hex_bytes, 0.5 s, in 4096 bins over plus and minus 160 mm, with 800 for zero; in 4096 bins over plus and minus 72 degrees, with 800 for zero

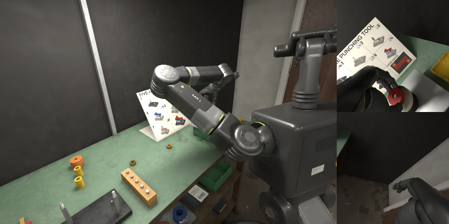R 771 219 969, 0 100 0, -31 0 95, 96, tips 15 -12 123, 23 106 124, 6 106 125, -10 40 67, -21 39 60. L 202 372 847, 0 100 0, 47 0 -88, 29, tips 16 -26 124, 24 -69 125, 6 -69 125, -10 -41 57, -22 -41 51. Base. Camera 553, -3 42 91, 100 7 0

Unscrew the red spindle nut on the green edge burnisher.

7FD8068038008008000008008008008008008008008008008008008008008008008017FB7FD8037F715DDB98037C17E67FA81E7F780080D8008047EA7F67F97ED7F0800800800
